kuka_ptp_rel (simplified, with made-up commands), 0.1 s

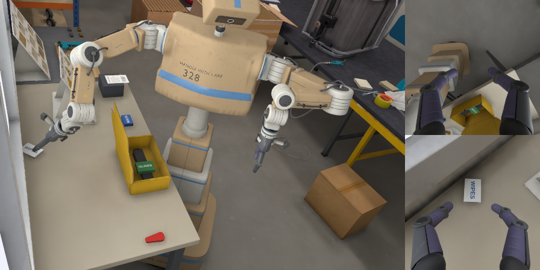R joints 91 34 -141 70 -71 -7 -38, 371 -565 892, -14 -59 -79, -98 20 2, 75, tips 0 -46 146, 0 45 147. L joints 107 44 -100 127 -84 10 -8, 317 270 1038, 0 0 -100, 100 -2 0, 59, tips 0 38 146, 0 -37 146. Torso joints 583. Base. Camera 1370 32 1942, -78 1 -62, -16 96 21

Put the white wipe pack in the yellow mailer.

R: PTP_REL {A1 -1.22, A2 0.27, A3 1.47, A4 -1.61, A5 -0.18, A6 -0.69, A7 -1.36}
R: GRIP(74.5)
L: PTP_REL {A1 -0.14, A2 -0.02, A3 -0.08, A4 -0.04, A5 0.08, A6 -0.18, A7 -0.02}
L: GRIP(59.0)
SET_torso({t1 0.9})
